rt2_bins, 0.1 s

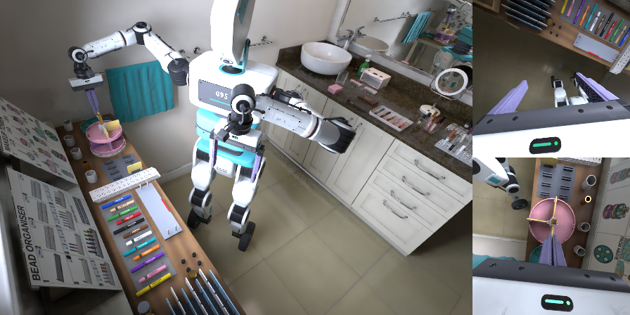R 213 -608 187, 11 18 -98, 87 -50 0, 2. L 407 168 354, 0 0 -100, 0 -100 0, 128. Base. Camera 970 349 961, -70 -22 -68, -39 92 10

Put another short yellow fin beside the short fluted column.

0 128 128 126 128 128 128 255 128 128 128 128 128 128 0 128 128 128
